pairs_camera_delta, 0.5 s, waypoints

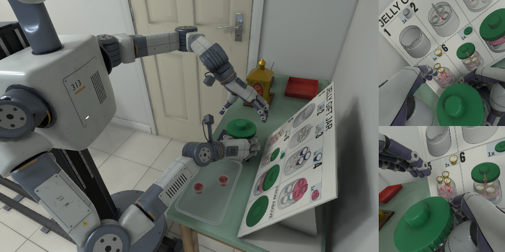R 184 47 820, 31 -17 94, 95 13 -29, 90, tips 14 -7 124, 21 97 125, 5 97 126, -12 93 121, -27 93 108. L 183 -31 788, 8 79 61, -92 -18 36, 96, tips 15 26 115, 21 -120 116, 4 -120 117, -12 -121 113, -28 -116 93. Base. Camera 602, -8 -78 -61

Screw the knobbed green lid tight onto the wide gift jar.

R: position x=+0 y=+0 z=+1 grip=-15 thumb thumb_x=+1 thumb_y=+20 thumb_z=+2 index index_x=+0 index_y=-15 index_z=+2 middle middle_x=+0 middle_y=-6 middle_z=+0 ring ring_x=+0 ring_y=-2 ring_z=+1 little little_x=+0 little_y=+1 little_z=+0 | L: position x=-1 y=-13 z=-5 rotation rx=+0.2 ry=+0.7 rz=+0.7 grip=-1 thumb thumb_x=+0 thumb_y=+0 thumb_z=+0 index index_x=+0 index_y=+0 index_z=+0 middle middle_x=+0 middle_y=-1 middle_z=-1 ring ring_x=+0 ring_y=+0 ring_z=+0 little little_x=+0 little_y=-1 little_z=-1 | base forward=+0 left=+0 turn_left=+0.0
